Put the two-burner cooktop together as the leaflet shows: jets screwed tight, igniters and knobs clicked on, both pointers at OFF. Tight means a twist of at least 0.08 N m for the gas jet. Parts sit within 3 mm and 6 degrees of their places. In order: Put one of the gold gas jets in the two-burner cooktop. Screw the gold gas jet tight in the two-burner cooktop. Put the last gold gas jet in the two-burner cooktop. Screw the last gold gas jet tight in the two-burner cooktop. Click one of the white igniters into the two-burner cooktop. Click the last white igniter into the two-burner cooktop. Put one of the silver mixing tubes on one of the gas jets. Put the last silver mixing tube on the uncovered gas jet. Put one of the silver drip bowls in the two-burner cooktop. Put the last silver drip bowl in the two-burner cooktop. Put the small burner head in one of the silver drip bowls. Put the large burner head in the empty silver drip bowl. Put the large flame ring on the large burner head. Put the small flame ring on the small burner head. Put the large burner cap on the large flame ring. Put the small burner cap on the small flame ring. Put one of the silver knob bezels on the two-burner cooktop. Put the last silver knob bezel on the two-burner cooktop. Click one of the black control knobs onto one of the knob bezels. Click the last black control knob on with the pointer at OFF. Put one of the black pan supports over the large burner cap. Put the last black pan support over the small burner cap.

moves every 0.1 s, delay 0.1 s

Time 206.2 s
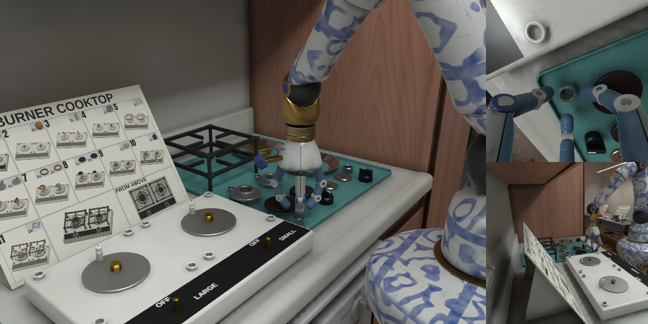C521 R527609461501600500508500600039t500472647i524514646m476514646e555487410

hold
R500506499
R500512499
R500513500
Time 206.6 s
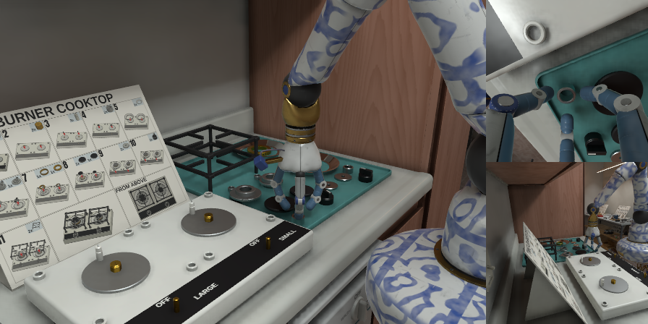C521 R527611460501600500508500600039t500472647i524514646m476514646e553488411

R500511500
R500507499
hold
hold
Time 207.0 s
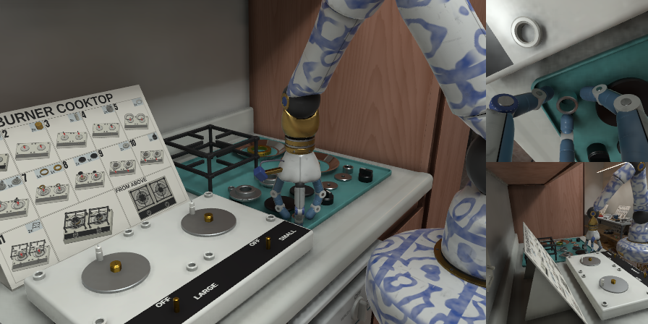C521 R526615460501600500508500600039t500472647i524514646m476514646e551490412

Rt500503500i498499500m502499500
Rt500505500i496498500m504498500
Rt500505500
Rt500505500i496498500m504498500
Rt500505500i496498500m504498500
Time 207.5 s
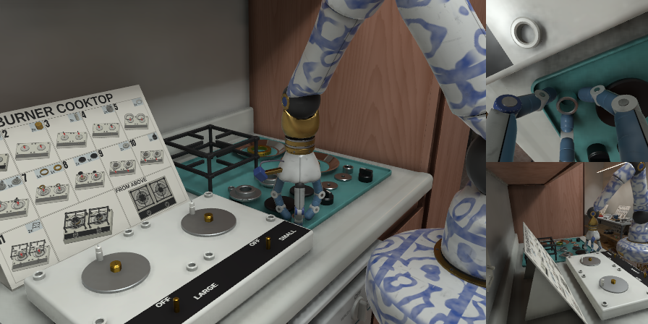C521 R526615460501600500508500600031t500477647i521512646m479512646e551490412

Rt500505500i496497500m504498500
Rt500505500i496497500m504497500
Rt500502499i499499499m501499499
Rt500505497i495497497m505496497
Rt500506496i493496496m507495496
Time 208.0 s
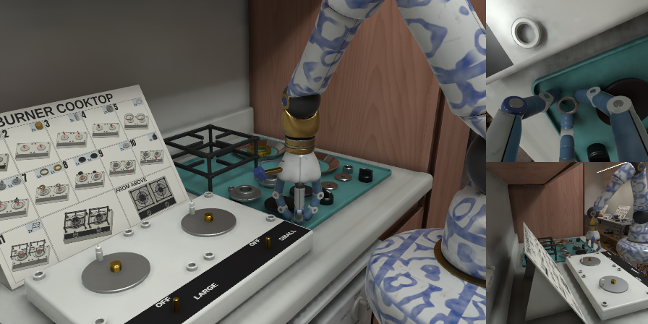C521 R526615460501600500508500600024t500481647i518510646m482511646e552490412

Rt500506497
Rt500505498m506496497
hold
hold
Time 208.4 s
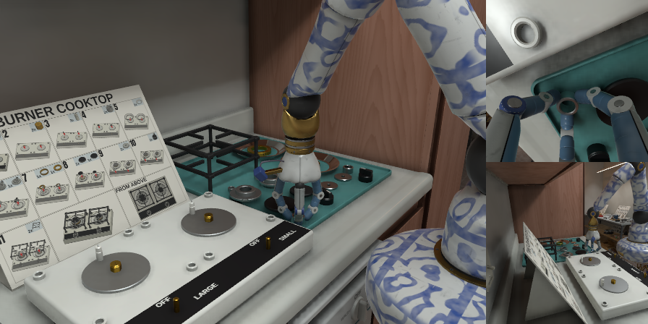C521 R526615460501600500508500600023t500482646i517510646m482511646e551490412

R501496500
R501490500
R499481499
R495474497500499500500e514492487
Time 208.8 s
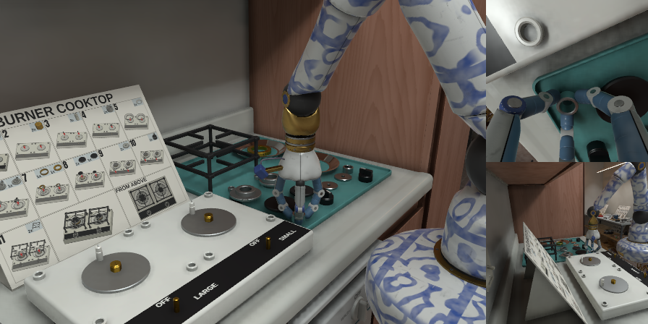C521 R527612460501600500508500600023t500482646i517510646m482510646e555488411

R484472489500498500500e512493483
R472475480500497500500
R463483474500496499500
R458491471500494499500
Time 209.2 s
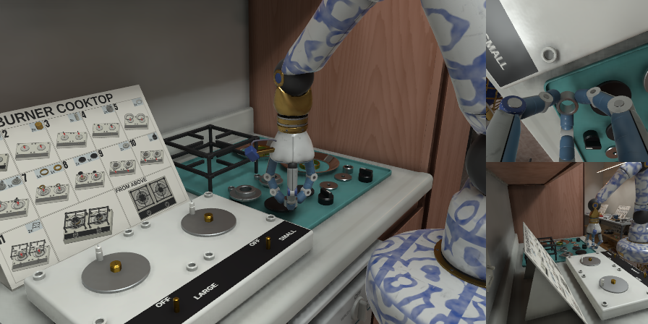C521 R518601454501600501504499600023t500482646i517510646m482510646e558486404

R457496469500493500500
R458497470500492501500
R458496470499491501500
R458496469499491501500
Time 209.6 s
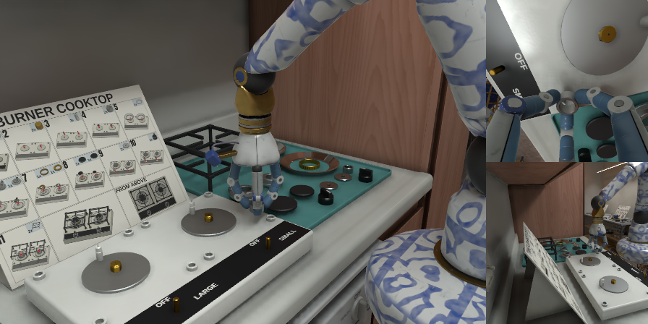C521 R500599441501600501493499600023t500482646i517510646m482510646e551489398

R458497470500491500500
R458497471500491500500
R457496471500491501500
R458495470499491501500e481516488
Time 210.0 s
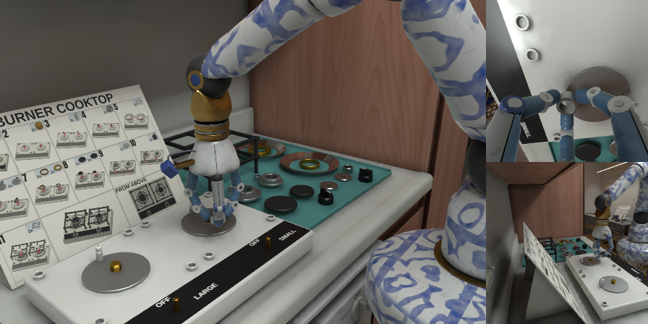C521 R481597428502600501480499598023t500482646i517510646m482510646e543496394

R459494470499491501500i494498498m507497497
R460494470500491501500
R459495470500492501500
R458497471500493501500
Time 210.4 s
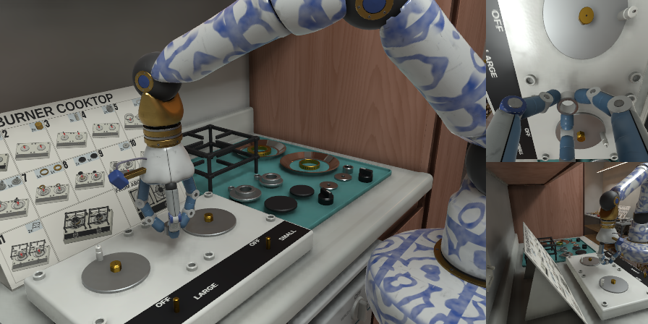C521 R463595414502600501467499594023t500482646i517510646m482511646e534505389

R460500472499495501500
R466503477499496501500
R479508486
R491513494
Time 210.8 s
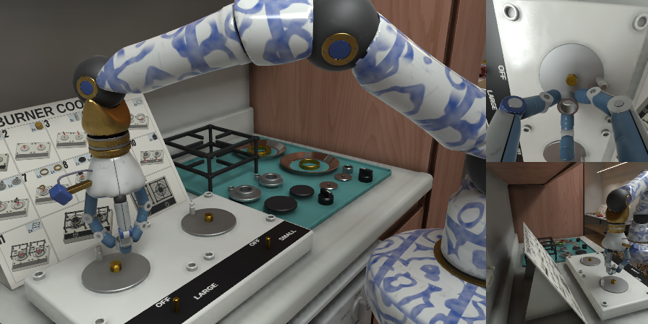C521 R447596403502600501460500592023t500482646i517510646m482511646e525516389

R498509499
hold
hold
hold
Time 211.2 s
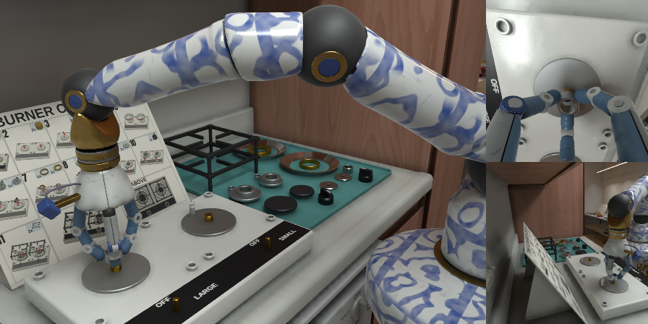C521 R446599402501600501460500592023t500482646i517510646m482511646e524517388

R501502500
R501505500
R501507501
R501507501
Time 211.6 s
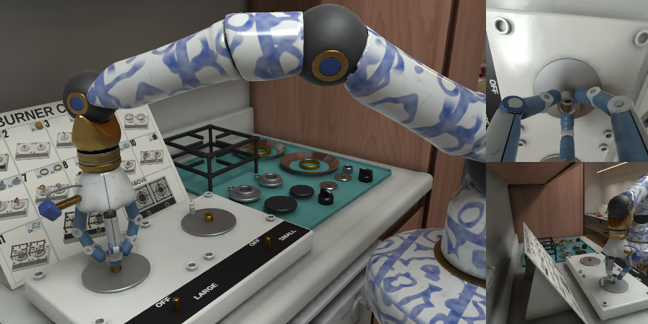C521 R446600402501600501460500592023t500482646i517510646m482511646e524518388

R501508501
R500507500t500504499i493499498m508496497
R500504500
hold
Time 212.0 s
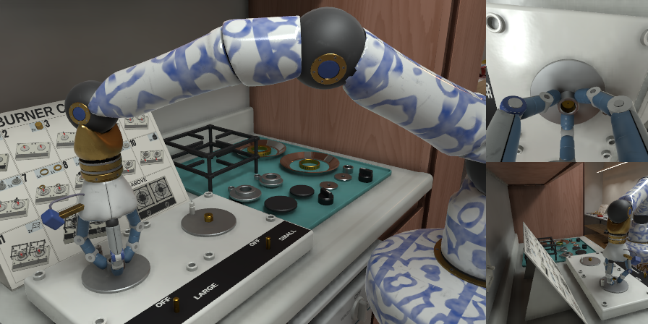C521 R446604402501600501460500592023t500482646i517510646m482511646e524518388

hold
Rt500503499i495499498m506497498
R500499500t500501499i498499499m502499499
R500498500t500499500i501500500m499500500
R500496500t500499500i501501500m499501500
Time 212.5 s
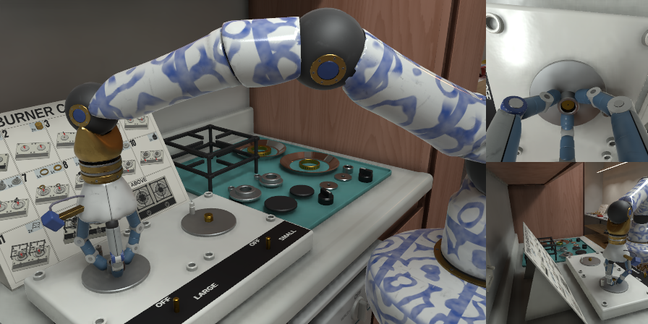C521 R446603402501600501460500592024t500482646i518511646m481511647e524518388

R501488500t500498500i502501500m499501500
R504479503t500497500i502501500m498501500
R516480515500499500500t500493500i505503500m495503500
R529486528500497500500t500493500i504502500m496502500e520472504
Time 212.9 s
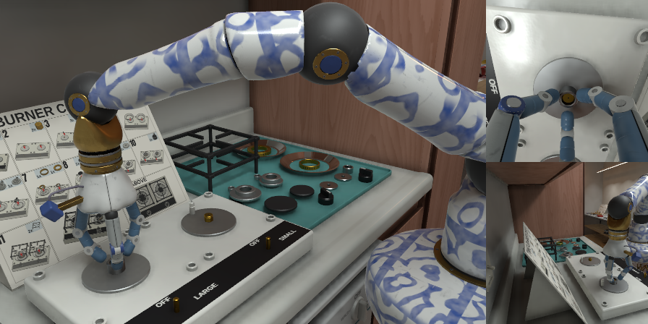C521 R448597404500600501460499592029t500479647i520512646m480512647e527513389

R536494536500496500500
R538500538500496500500m499500500
R538502539499496500500i501500500
R538502540499495500500
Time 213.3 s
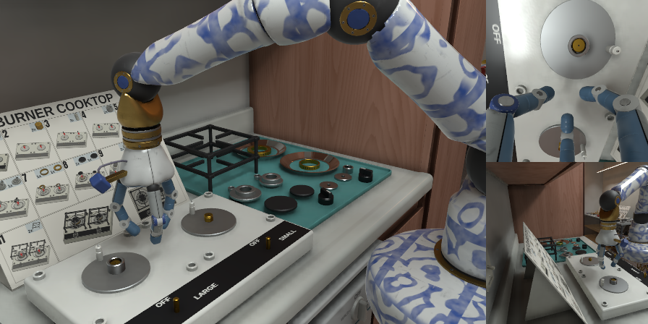C521 R463596419499600500455499589038t500473647i523514646m476514647e537501394

R538502539500495501500
R538502537500494501500
R539502538500494500500
R539503541500494500500
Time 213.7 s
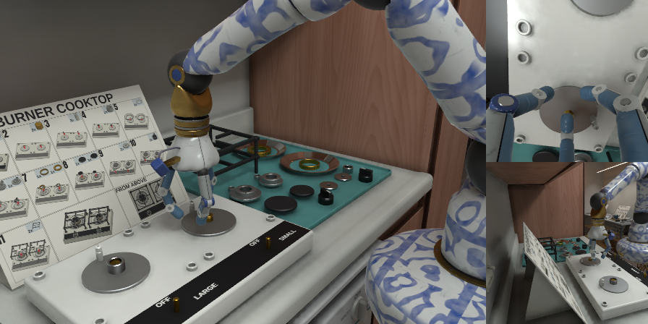C521 R479597436497600499447499585039t500473647i524514646m476514647e545493402

R537503542500494501500e513492518
R537503542499494501500e511494518
R536503540499493501500
R537503539500493501500
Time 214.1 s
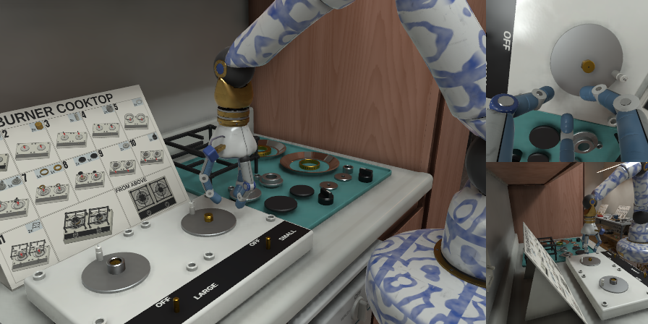C521 R497598456495600497438499579039t500473647i524514646m476514647e551490411

R538503538500493501500
R538503538500493501500
R537504539500493501500
R537504539500493501500
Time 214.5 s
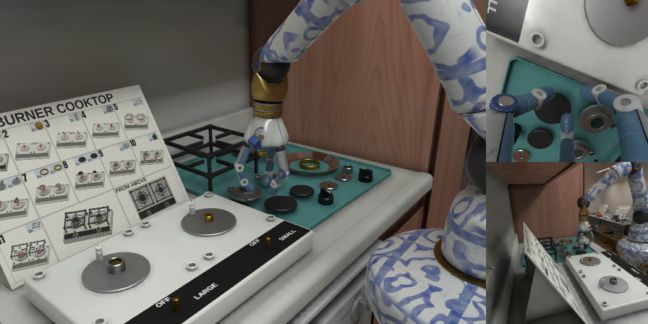C521 R512600471493600497431498572039t500473647i524514646m476514647e556489420

R537504539500494501500
R537503539500494501500
R537504539500493501500
R537504539500494501500e504508524
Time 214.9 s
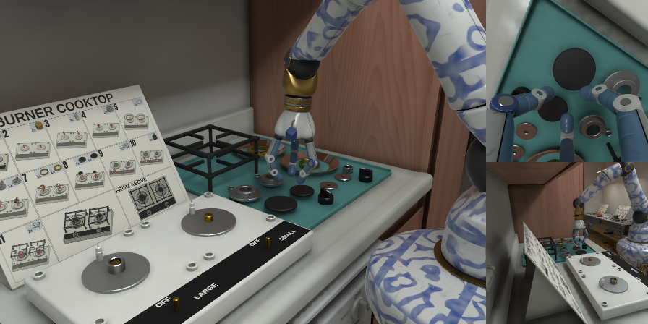C521 R528601488492600495424497565039t500473647i524514646m476514647e559491431

R537503539500494501500
R537503539501494501500
R539503539501495501500
R539503539500495501500
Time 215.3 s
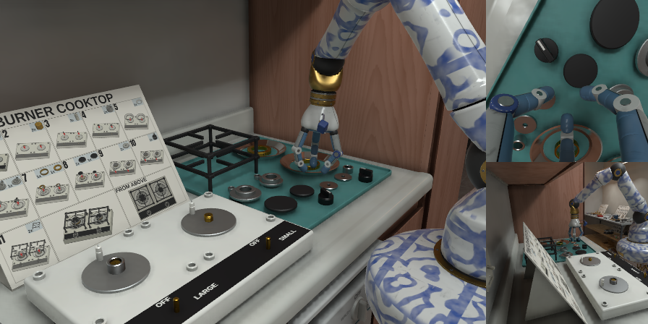C521 R544603505490599494419495558039t500473647i524514646m476514647e563495443

R538503538500496501500
R538504536501496501500
R536505534501496501500
R531506530
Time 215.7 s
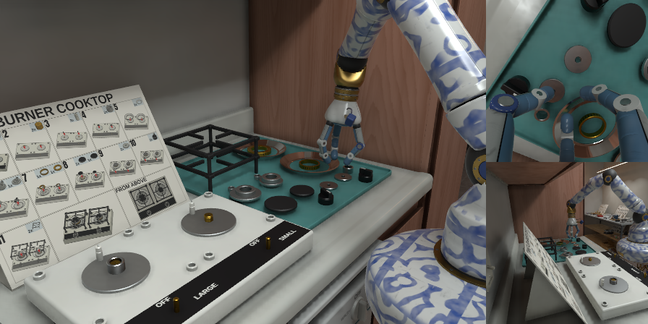C521 R560605521489599493415494552039t500473647i524514646m476514647e569502456

R519511520501499500500e504514517
R508515509
R502510502501500500500
hold
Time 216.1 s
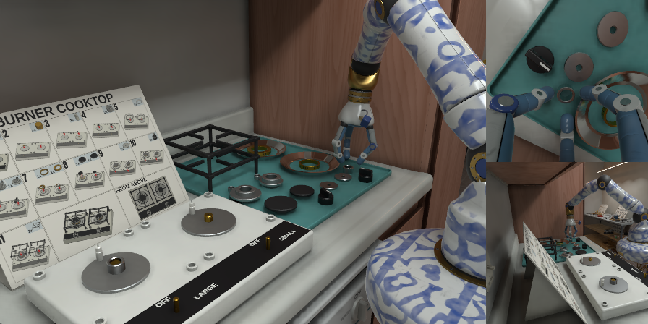C521 R567610529489599493414494551039t500473647i524514646m476514647e570507462

hold
hold
R499505500
R498510500
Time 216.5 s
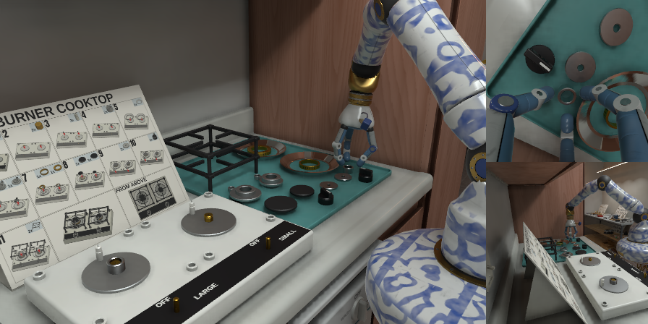C521 R567610529489599494414493551039t500473647i524514646m476514647e570507462

R498511500
R499508500
R500505499
hold
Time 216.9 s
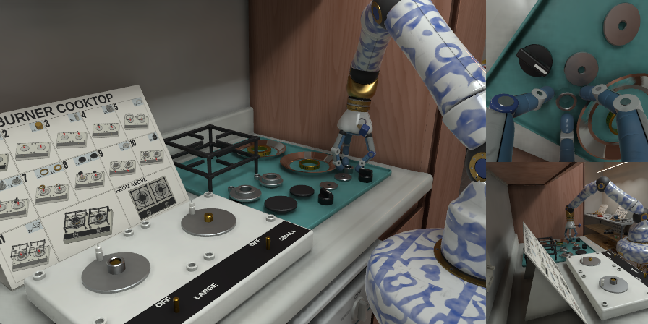C521 R567614529489599493414494551039t500473647i524514646m476514647e569509463

hold
Rt500503500i498499500m503498500
Rt500505500i496498500m504497500
Rt500505500m504497500
Rt500505500i496498500m505497500
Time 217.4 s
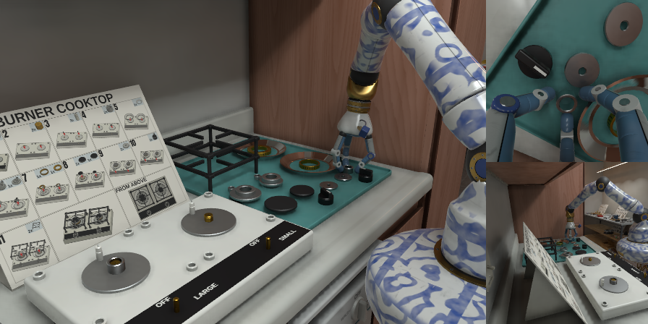C521 R567614528489599493414494551032t500476647i521512647m479512647e569509463

Rt500505500i496498500m505498500
Rt500505500i496498500m505498500
Rt500500499i496497500m501500500
Rt500503499i497498499m504497498
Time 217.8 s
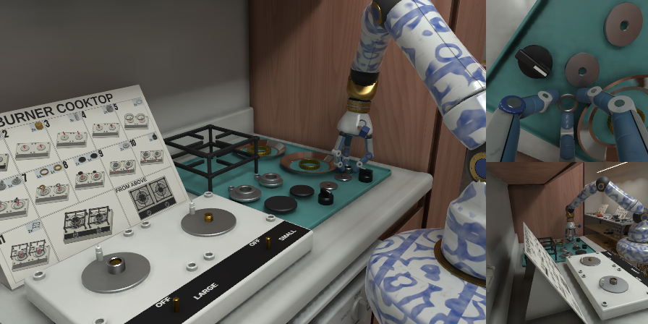C521 R567614528489599493414494551025t500481647i518511647m482511647e569509463

Rt500506497i493496496m508494496
Rt500505498i496498497m506496497
hold
R500499500
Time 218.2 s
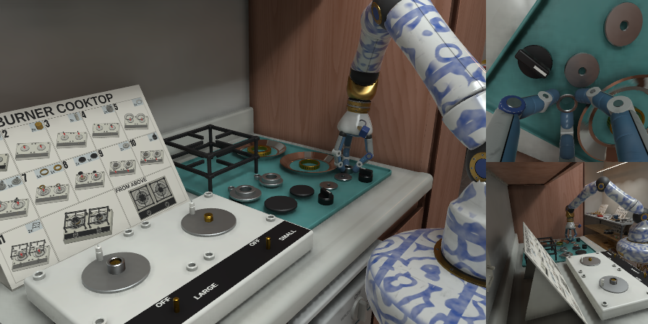C521 R567614529489599493414494551024t500481646i518510646m483510647e569509463

R500496500
R500493500
R499492500
R499493500i495497498
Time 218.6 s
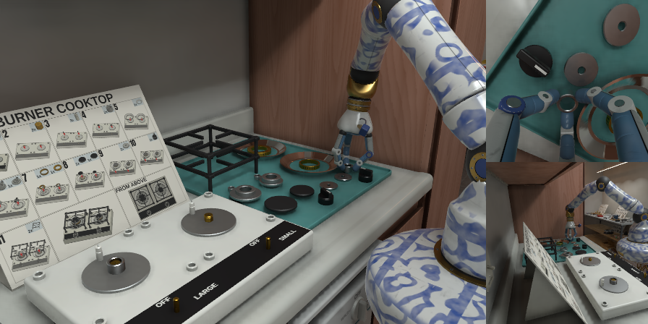C521 R567613529489599494414494551024t500481646i518510646m483510647e569508462

R500496500
hold
Rt500505498m506496497
hold
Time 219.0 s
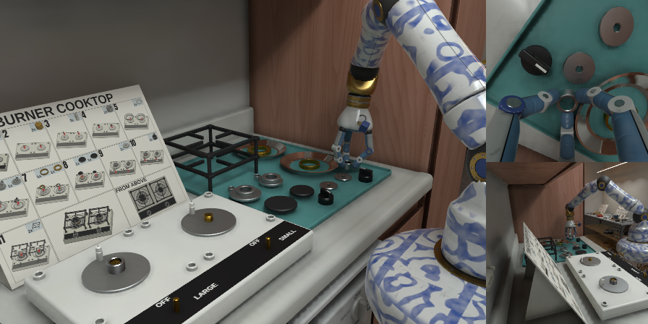C521 R567611529489599493414494551023t500481646i518510646m483510647e570507462

R500499500
R500495500m506495497
R499490499
R493485494i494497498
R485483486
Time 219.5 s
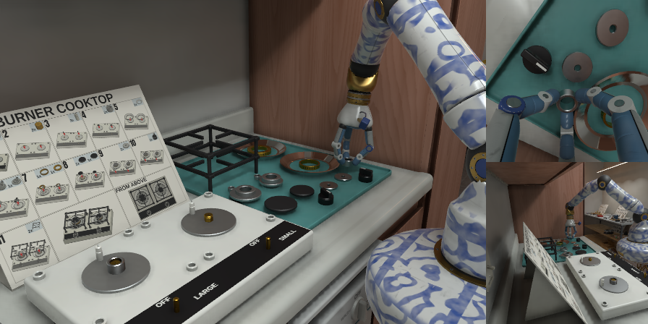C521 R565607528489599494414493551023t500481646i518510646m483510647e569505460

R474486475t500506498
R466490467i494496498m507495497
R462493463
R461494462e487486471
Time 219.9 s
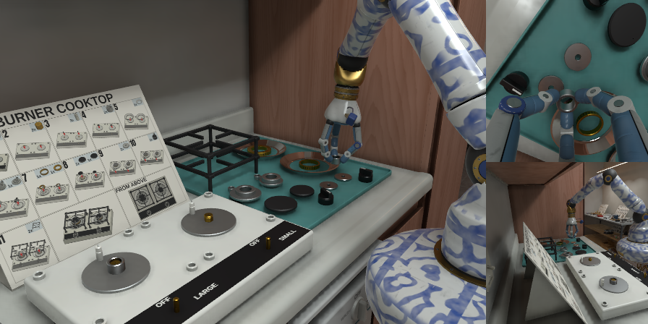C521 R552603514489599494414493551023t500481647i517510646m483510647e566497449

R461495461e488488471
R460495461e491488473
R462494461e493489474
R463493462
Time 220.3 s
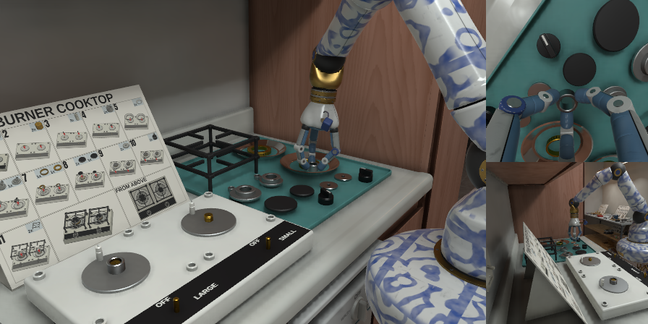C521 R535600497489599494414493551023t500481647i517510646m483510647e561492436

R463494462
R463495463
R462494463
R461494463
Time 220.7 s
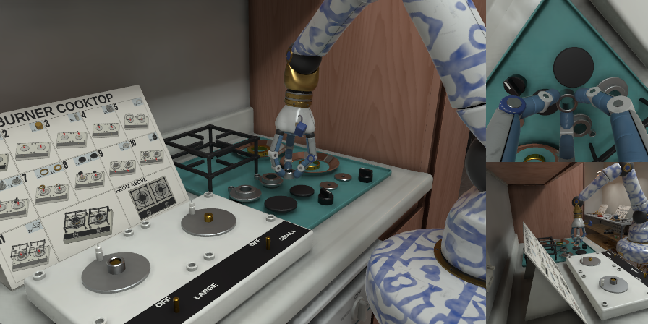C521 R519598481489599494414494551023t500481647i517510647m483510647e560489426

R461494463
R462495463
R463496463
R463496463
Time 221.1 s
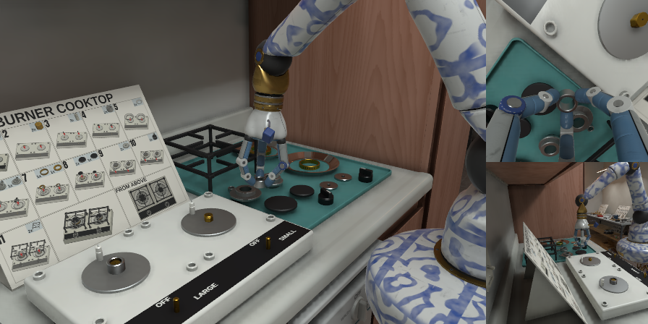C521 R502596464489599494414494551023t500481647i517510647m483509647e557488419

R462495464
R462494464e487504484
R464496465e486506484
R468501469
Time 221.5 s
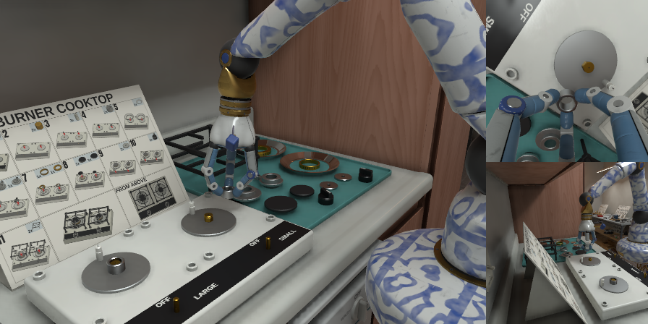C521 R486594448489599494414494551023t500481647i517510647m483509647e551490412

R480508481
R491512492
R498508498
hold
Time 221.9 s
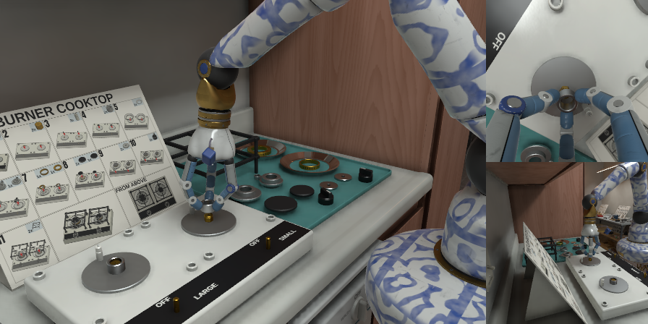C521 R480598443489599494414494551023t500481647i517510647m483509647e547493410

R501500501
hold
hold
hold
R500502499
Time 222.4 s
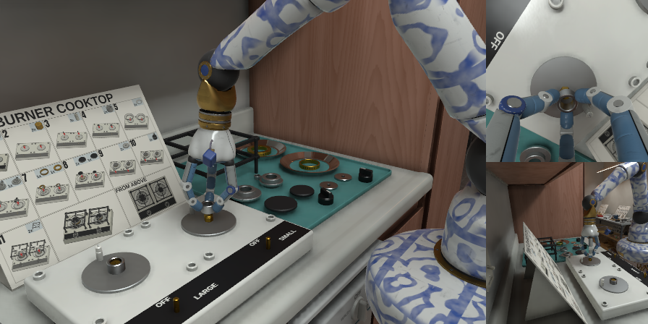C521 R480598443489599493414494551023t500481647i517510647m483509647e547492411

R500505499
R500507499
R500508500
R500509500
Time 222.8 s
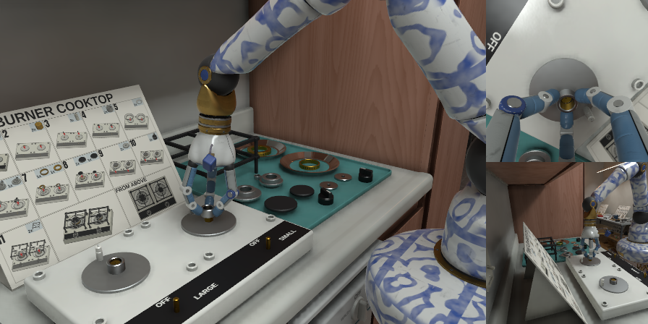C521 R480601443489599493414494551023t500481647i517510647m483509647e546493411

R500508500
hold
R501501500
hold
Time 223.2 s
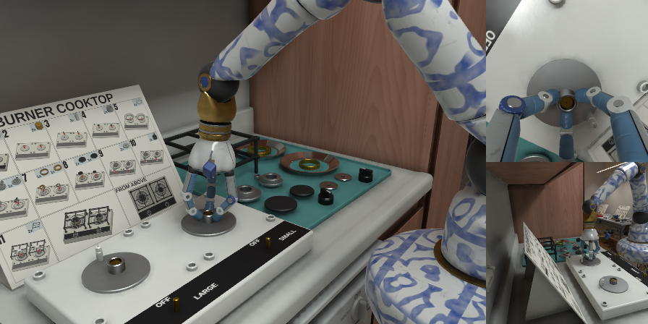C521 R480603443489599493414494551023t500481647i518510647m483509647e545494411

hold
Rt500504499i496497498m505497498
R500500500t500501499i498499499m502499499
R500499499t500499500i501500500m499500500
R499498499t500499500i501501500m499500500
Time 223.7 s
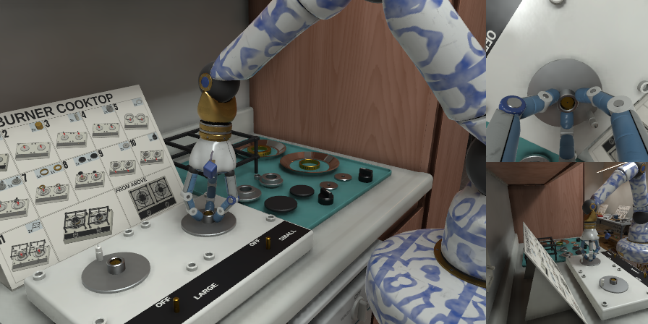C521 R480603443489599493414494551026t500480647i519510647m482510647e545494411

R500495500t500498500i502501500m498501500
R501493500t500498500i502501500m498501500
R501492500t500495500i505503500m495503500
R500493500t500494500
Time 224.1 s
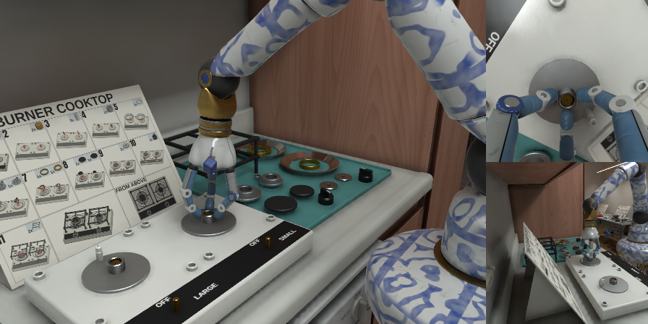C521 R480600443489599493414493551031t500477647i521512647m479511647e546493411

hold
hold
hold
R500499500
Rm499501500
